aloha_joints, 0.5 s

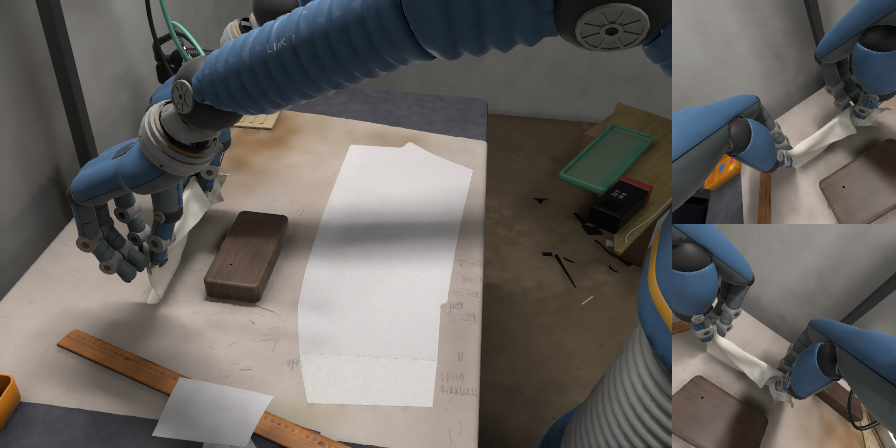R joints 116 -17 11 51 -23 -27 32, 936 37 908, 2 2 -100, 100 9 2, 0, tips 27 62 199, 37 86 201, 6 81 200, -22 81 194. L joints 118 14 27 66 -53 -24 30, 936 226 908, 1 -4 -100, -100 9 -2, 0, tips 26 -63 199, 37 -86 201, 7 -82 199, -22 -81 194. Torso joints 190. Camera 532 898 1497, 16 -79 -60, -98 -19 0
[2.068, 0.245, 0.463, 1.150, -0.922, -0.423, 0.517, 0.00, 0.026, -0.063, 0.199, 0.037, -0.086, 0.201, 0.007, -0.082, 0.199, -0.022, -0.081, 0.194, 2.027, -0.303, 0.189, 0.888, -0.403, -0.478, 0.558, 0.00, 0.027, 0.062, 0.199, 0.037, 0.086, 0.201, 0.006, 0.081, 0.200, -0.022, 0.081, 0.194, 0.190]

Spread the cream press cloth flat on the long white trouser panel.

[2.309, 0.138, 0.201, 1.566, -0.973, -0.154, 0.796, 0.00, 0.027, -0.076, 0.196, 0.036, -0.075, 0.198, 0.007, -0.080, 0.198, -0.022, -0.081, 0.194, 2.289, -0.376, 0.164, 1.373, -0.380, -0.228, 0.694, 0.00, 0.027, 0.073, 0.196, 0.037, 0.079, 0.198, 0.007, 0.079, 0.199, -0.022, 0.082, 0.194, 0.190]
